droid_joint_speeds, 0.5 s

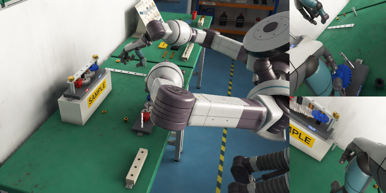R joints 123 41 -70 102 58 -84 54, 848 -122 155, 7 0 -100, 100 6 7, 34, tips 24 21 138, 23 96 140, 9 54 92. L joints -27 136 66 126 68 -50 60, 664 25 69, 5 -2 -100, -83 55 -5, 11, tips 25 -35 133, 27 -77 135, 8 -56 79. Torso joints 279. Base. Camera 266 1194 877, 30 -78 -55, -93 -36 0

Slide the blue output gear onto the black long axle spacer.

[0.00, 0.00, 0.00, 0.00, 0.00, 0.00, 0.00, 0.71, 0.000, 0.000, 0.000, 0.000, 0.000, 0.000, 0.000, 0.000, 0.000, -0.01, 0.00, -0.01, 0.00, -0.03, 0.01, 0.01, 1.00, 0.000, 0.002, 0.000, -0.001, -0.003, 0.000, 0.000, 0.000, 0.000, 0.000, 0.000, 0.000, 0.000]
